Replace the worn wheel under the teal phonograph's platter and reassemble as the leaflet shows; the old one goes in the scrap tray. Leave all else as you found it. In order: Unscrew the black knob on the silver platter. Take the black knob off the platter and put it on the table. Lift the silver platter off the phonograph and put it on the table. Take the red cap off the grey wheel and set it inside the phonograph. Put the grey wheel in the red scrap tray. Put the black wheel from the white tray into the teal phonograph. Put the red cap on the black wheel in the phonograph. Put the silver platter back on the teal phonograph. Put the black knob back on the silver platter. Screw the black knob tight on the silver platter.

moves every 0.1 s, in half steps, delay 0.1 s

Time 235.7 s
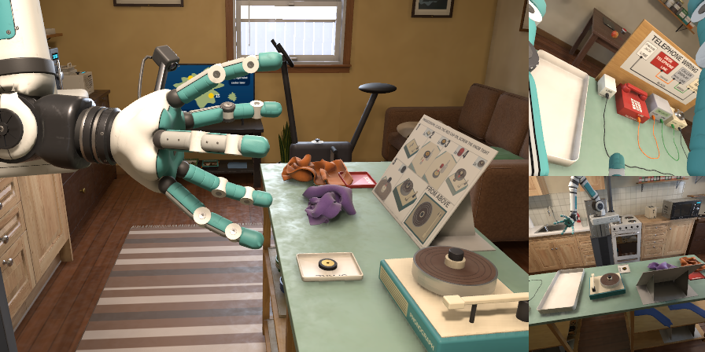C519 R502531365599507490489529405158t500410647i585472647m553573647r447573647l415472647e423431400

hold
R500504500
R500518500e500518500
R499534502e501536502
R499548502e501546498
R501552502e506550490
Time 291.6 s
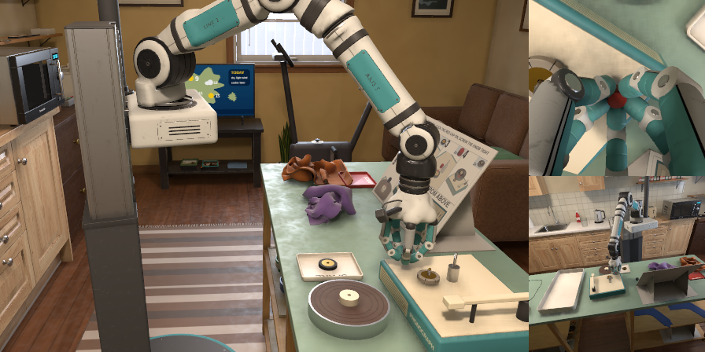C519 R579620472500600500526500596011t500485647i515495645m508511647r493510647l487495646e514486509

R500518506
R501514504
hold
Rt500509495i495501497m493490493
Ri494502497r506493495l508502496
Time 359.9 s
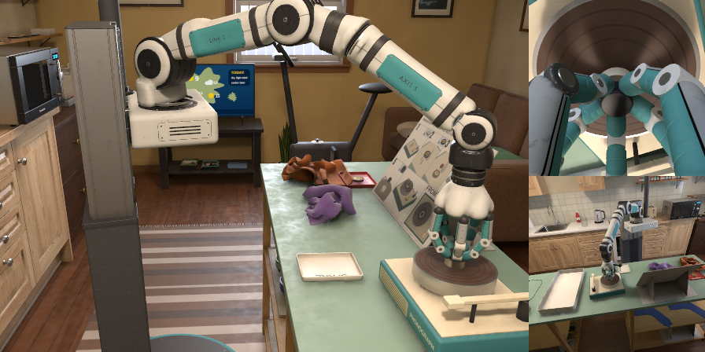C519 R600610459501600500518500402020t500482645i517494645m510514646r489515645l483495645e519501506

R499498504501604502500
R497498505500604500500
R497498505500604500500
R499498504500604500500
R499498504500606500500
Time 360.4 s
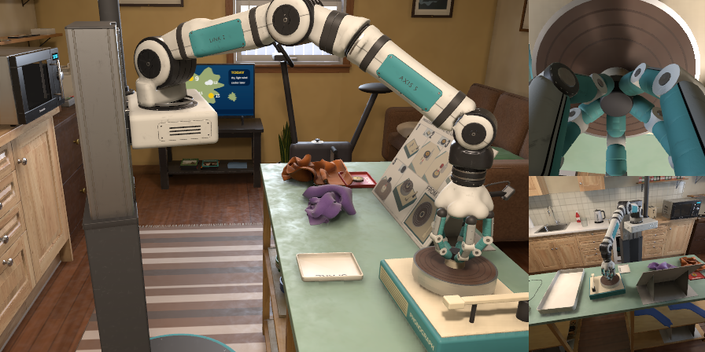C519 R600610458500600500429500430020t500482645i517494645m510514646r489514645l483495645e519501506

R499498504500606500500r522473474
R499498504500604500500
R499498504500604500500
R499498504500578500500
R499498504500536500500
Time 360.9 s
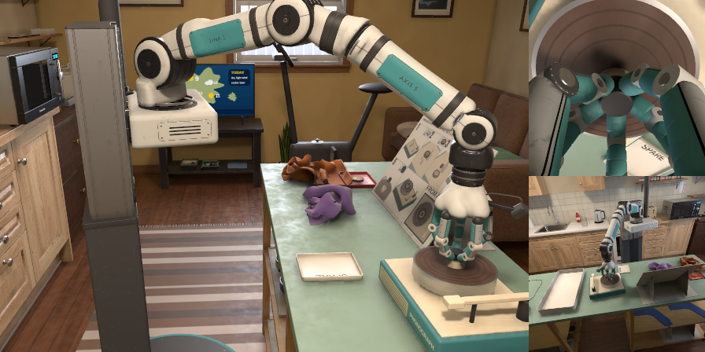C519 R600611458500600500402500518020t500482645i517494645m510514646r489515645l483495645e520501506

hold
hold
R499498504500498500500t500518490i478510485m485479484r516480484l525505484
R499498504500496500500t500505497i493504496m495493496r505494496l508502496
R499498504500496500500t500499500i500500501m500500501r500500501l499500500
R499500504500494500500i501500500m500501500r499500500
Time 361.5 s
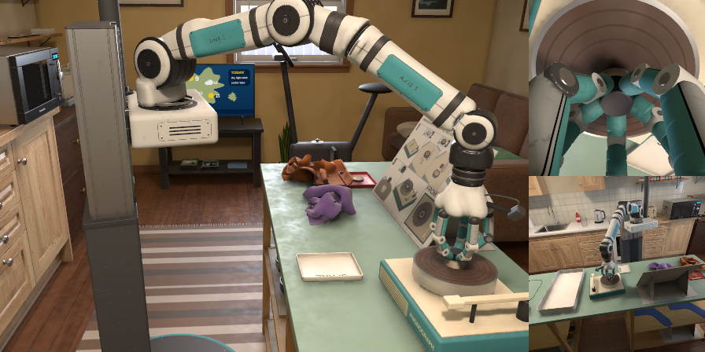C519 R600610459500600500403500525021t500481646i518493645m510514646r489515645l482494646e520501506

R499500504500488500500t500500499m500501499r500500499
R501502504500474500500t500500499i500500499m500500499r500501499l500500499
R501502504500442500500t500498499i502500499m502502499r499503499l498500499
R499500504500412500500t500495500i506498500m505506500r497506500l494498500
R499500504500400500500t500493500i508498500m506507499
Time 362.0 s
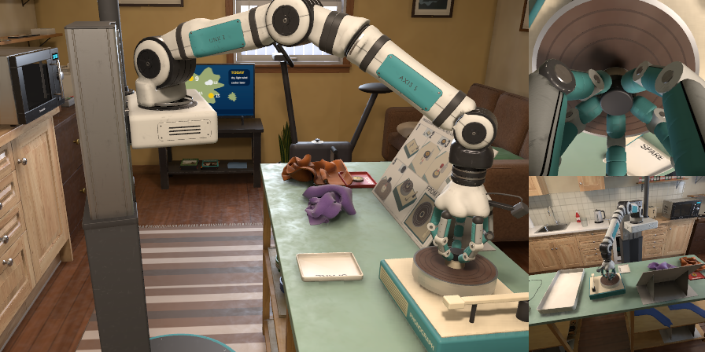C519 R600610459500600500400500501026t500478646i520493646m511517646r487517646l480494646e520501506

R501502504500396500500t500495501i506498501m504505500r497504501
R501504504500396500500t500498501i502500501m502502501l498499501
R499502504500396500500
R499502502500394500500
R501502502500394500500
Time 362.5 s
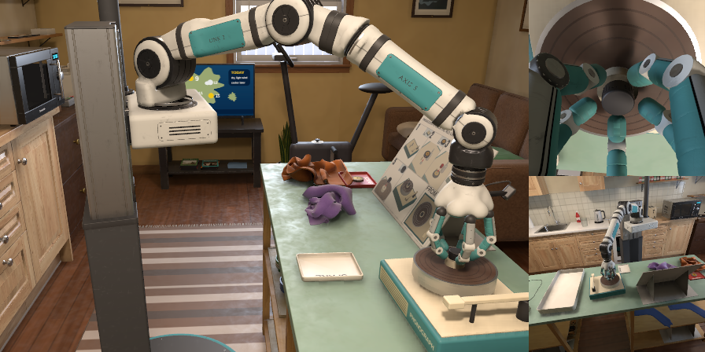C519 R600610459500600500442500419039t500472647i527491646m517523646r484522646l474492646e519501506

R501502504500396500500
R499502504500396500500
R499502504500396500500
R501502502498396501500
R501502504498396501500
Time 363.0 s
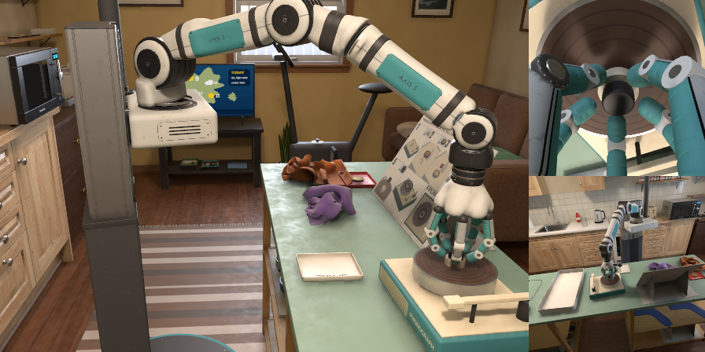C519 R600610459500600501536501407039t500472647i526492646m517522647r484522646l474491647e519501506

R499502504500396500500
R499502504500396500500
R501502502500402500500
R501502504500438500500
hold
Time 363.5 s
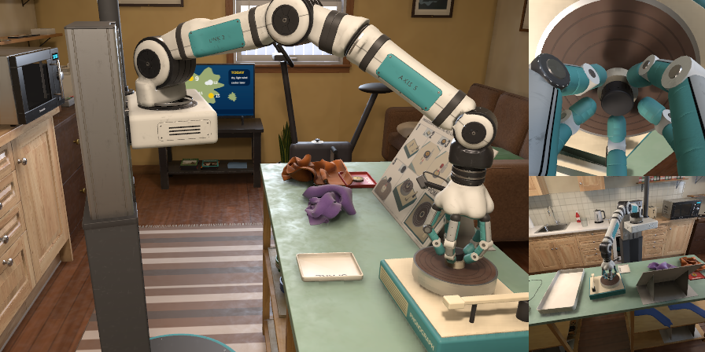C519 R600610459500600500597500476039t500472647i526492646m517522647r484522646l474491647e520501506

hold
hold
Rt500504500i497501500m498497500r502498500l503501500
R499502504500502500500t500507500i494502500m496494500r504495500l507502500
R499502504500504500500t500505500i491503500m494492500r506493500
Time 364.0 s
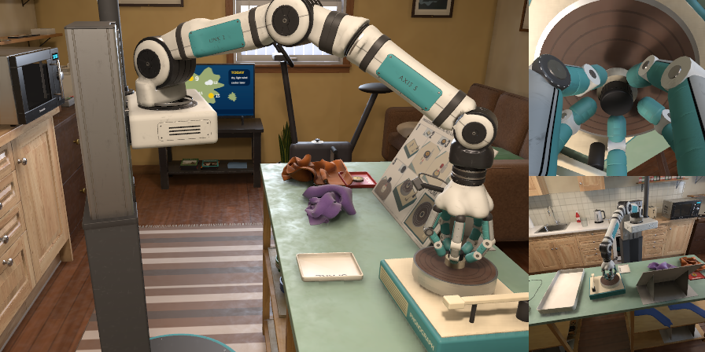C519 R600610459500600501599500485037t500474647i525492647m516521647r484521646l475492647e520501506

R501502502498506501500t500505500i495501500m496496500r503496500
R501502502498512501500t500505500i495502500m496496500l505502500
R499502504500522500500t500507497i491503495m494492495r505492495l509503495
R499502504500542500500t500515491i479507487m487482486r512482487l521507487
R499502504501560502500t500519487i473509480m483476479r517476481l528508480
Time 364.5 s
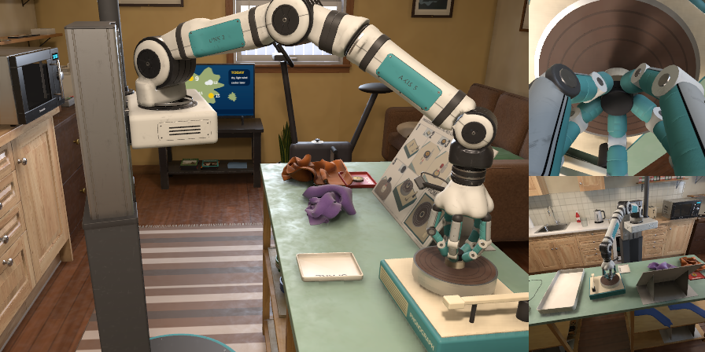C519 R600610459501600500596500471023t500481646i518494647m511516647r488517646l481494647e519501506

R501500504500568500500t500516489i476509483m484478482r515478483l525507483
R499498504500568500500t500518488i474510480m482477479r517477480l528507480
R499498504500568500500t500520487i472512478m481475477r519475479l530508478
R499498504500570500500t500522485i470512475m479473474r520473476l532508475
R499498504500570500500i469513474m479473473r520473475l533508474
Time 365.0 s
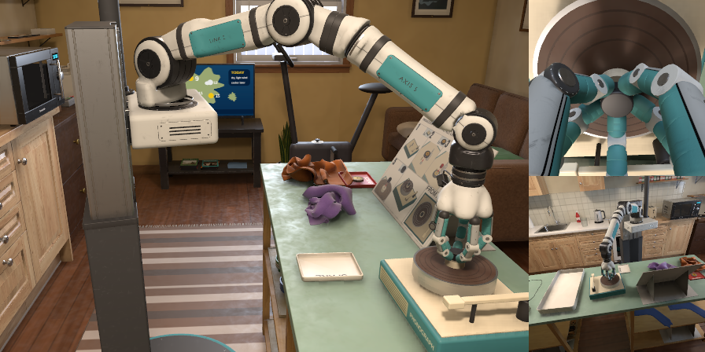C519 R600611459500600500560500420020t500483645i516493645m511514646r489515645l483495645e520501506

R499498504500570500500m478472473
R499498502500570500500t500523484m478472472r521472474
R499498502501568502500i468514473l534508473
R499498504501568502500
R499498504500570500500
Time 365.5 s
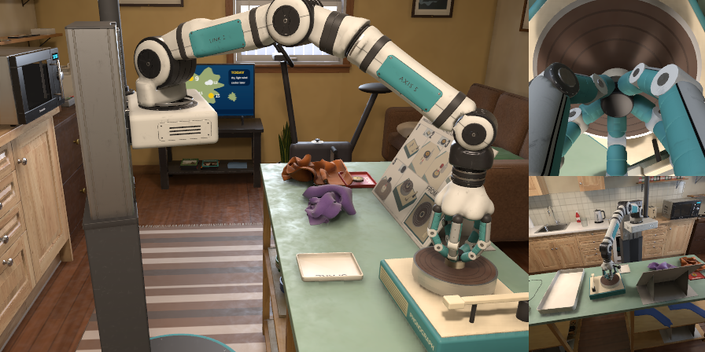C519 R600611459500600500499500400020t500483645i516493645m511514646r489515645l483495645e520501506

R499498504500570500500
R499498504500570500500
R499498504500570500500i469517472m475474471r518471474l534504473
R499498502500566500500i470519473m473476472r516471475l534502474
R501498502500542500500
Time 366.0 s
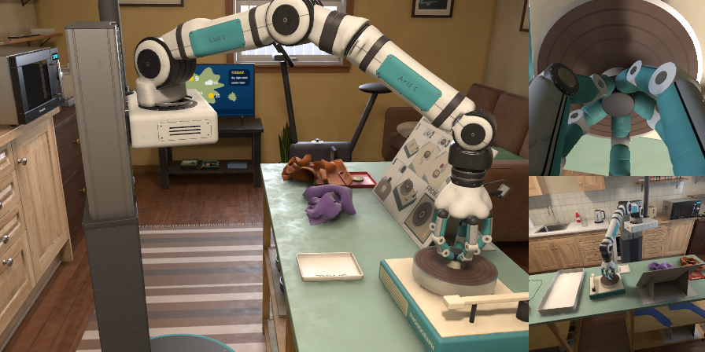C519 R600611459501600500439500420020t500483645i516489645m515511645r493517644l483498644e519501506

Ri471523473m470478473r513470476l534498475
Ri471524472m469479472r511469475l535495475
Ri472525472r511468475l535494475
Rt500518489i475519479m475480479r512476482l529498481
R501498502501504502500t500506497i491506495m491493495r503491495l510499495
R501498502501506502500t500499500i500500501m500500501r500501500l500501500
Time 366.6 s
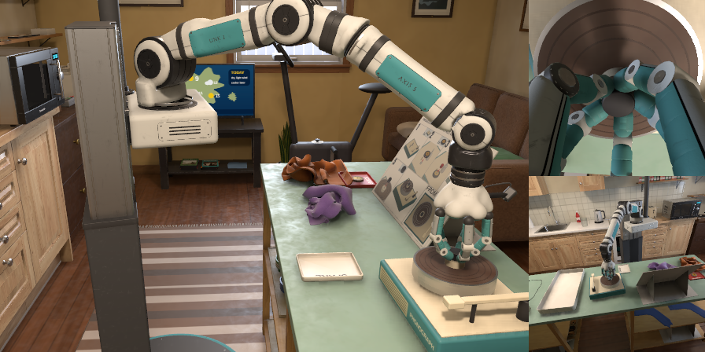C519 R600611459501600500431501428020t500483645i515488645m516510645r495517644l483499644e519501506

R501498502498506501500i501500500m500501500r499500500l499500500
Rt500500499r499500499
R499500504500504500500t500500499i501501499m500501499r499500499l501499499
Rt500498499i502500499m501503499r498501499l499498499
R499500502500504500500t500493500i508501500m503509500r494505501l494495500
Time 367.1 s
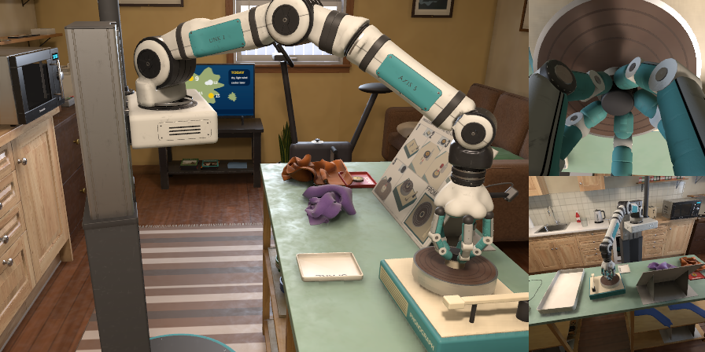C519 R600610459501600500428500430026t500479645i517487645m518512646r494520644l480500645e519501506

Rt500487500i514500500m504514500r488508501l488492500
R501498504t500486501i515501501m504514501r488509502l486490501
R502494506t500487501i514500501m504513501r489509501l487492501
R499484504t500489501i512499501m505511501r491509501l488494501
R497476505t500489501i512498501m506511501r492509501l489496501
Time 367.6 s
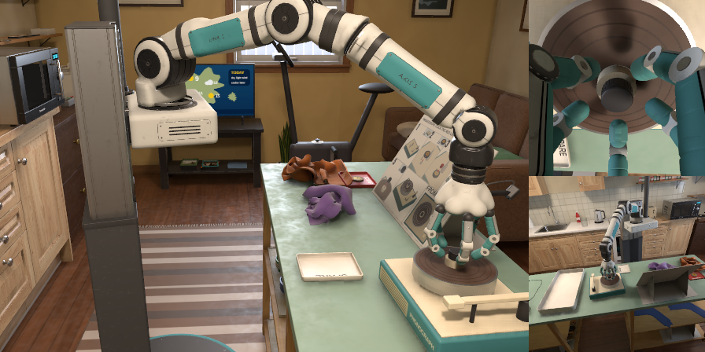C519 R600609459501600500427501431057t500463646i534488646m522528646r480530646l466489646e519501506

R492462508t500489500i512497500m507510500r492510500l489496500
R481448514t500488500i512497500m507510500r492510500l488496500
R465432522501498502500t500488500i512496500m507510500r492510500l488496500
R448426531500496500500t500488500i512496500m507510500r492510500l488496500
R443430534495496491500t500490500i511496500m506510500r493509500l489497500
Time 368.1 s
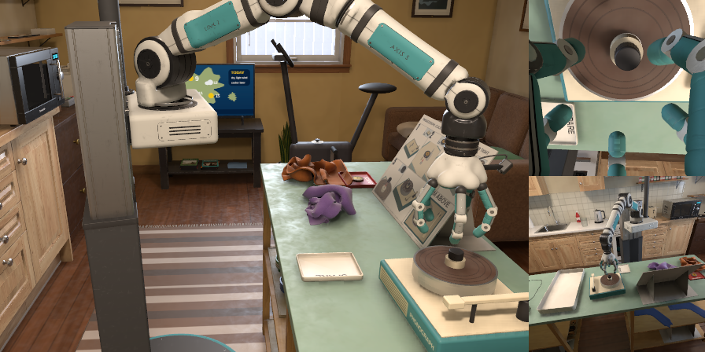C519 R594595462501600500428501431092t500445647i551484647m532543647r469543646l449483646e515488508

R446440531491498482500
R456454527487498477500
R467466522484498473500
R472474518485500475500i501500500
R474476518488500478500
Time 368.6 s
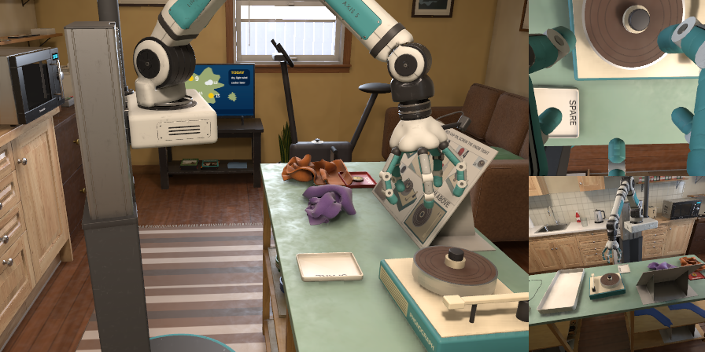C519 R582580468521597490430508429109t500437647i560480647m536551647r463551646l440481646e498462517

R478480517492500486500
R483484513496500493500
R492492508
hold
hold
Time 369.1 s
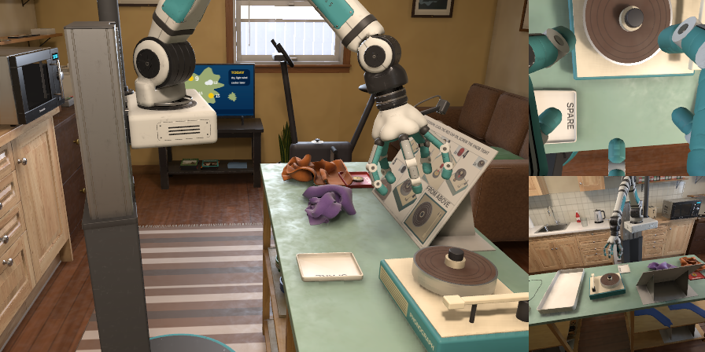C519 R577576470531594485431511428109t500437647i560481647m536551647r463551646l440481646e488453522

R503504503498500501500
hold
R502502506
hold
hold
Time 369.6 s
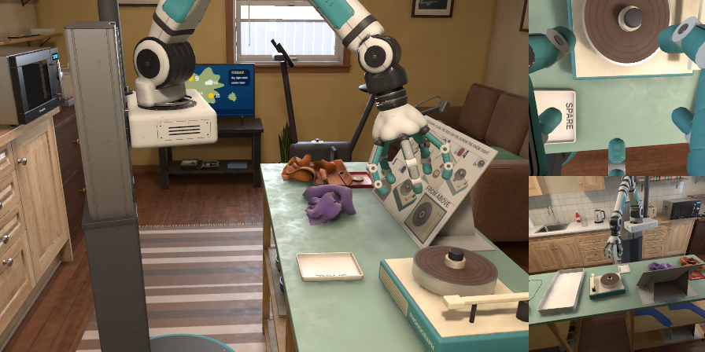C519 R577576470531594484431510428109t500437647i560481647m536551647r463551646l440481646e488453522

hold
hold
hold
hold
hold
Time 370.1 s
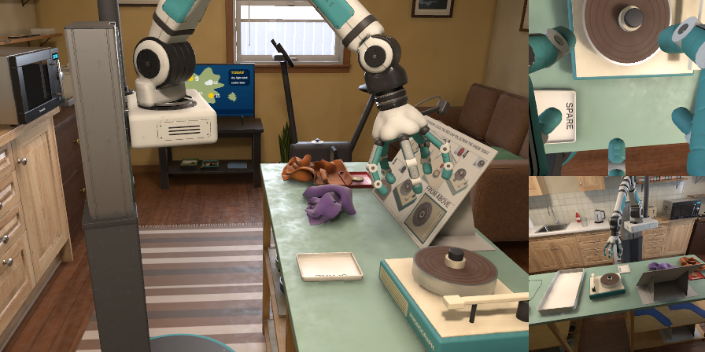C519 R577576470531594484431510428109t500437647i560481647m536551647r463551646l440481646e488453522

done
